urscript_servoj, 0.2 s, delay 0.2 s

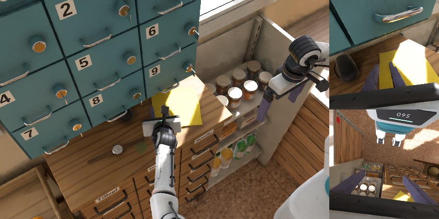R joints 132 13 -82 74 -52 115 -107, 371 -39 214, 0 0 -100, 0 100 0, 128. L joints -51 131 45 96 91 -19 26, 676 222 42, 76 -37 -53, -43 -90 0, 34. Torso joints 355. Camera 75 568 1074, 47 -29 -83, -55 -84 -1
servoj([2.3080, 0.2207, -1.4360, 1.2853, -0.9071, 2.0019, -1.8738]) # right
rq_move(0) # right
servoj([-0.8956, 2.2897, 0.7874, 1.6735, 1.5890, -0.3291, 0.4551]) # left
rq_move(187) # left
set_torso([0.355])

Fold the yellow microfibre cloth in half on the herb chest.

servoj([-0.9000, 2.2954, 0.7869, 1.6666, 1.5863, -0.3261, 0.4599]) # left
